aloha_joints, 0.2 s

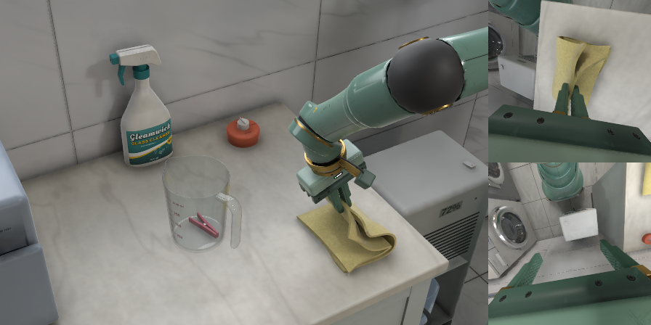R joints 123 12 -99 99 -93 100 -127, 377 6 1205, 0 0 -100, 0 100 0, 110. L joints 33 94 -75 99 130 -53 0, 257 488 886, 0 -35 -94, 0 94 -35, 7. Torso joints 409. Camera -478 1116 1750, 67 -39 -63, -49 -87 1
[0.573, 1.645, -1.304, 1.723, 2.263, -0.922, -0.004, 0.06, 2.147, 0.204, -1.735, 1.737, -1.621, 1.742, -2.216, 1.00, 0.409]

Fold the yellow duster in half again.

[0.573, 1.620, -1.317, 1.638, 2.394, -0.966, -0.130, 0.07, 2.147, 0.203, -1.735, 1.736, -1.621, 1.742, -2.216, 1.00, 0.409]
